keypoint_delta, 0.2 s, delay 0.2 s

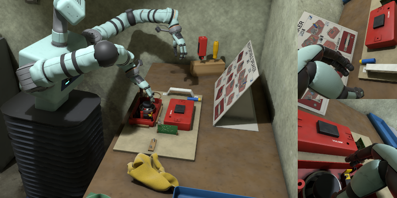R -21 680 1175, 16 98 7, 59 -4 -80, 73, tips 12 -3 105, 20 83 106, 6 83 105. L 143 568 1397, 0 100 0, -54 0 84, 32, tips 13 -17 105, 20 -61 105, 5 -62 105. Base. Camera 769, -1 50 86, 100 1 0

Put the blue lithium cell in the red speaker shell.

R521453427480500499462508476t501497499i500501499m500502500 L508513486505499498494499502t500501500i500500500m500500500
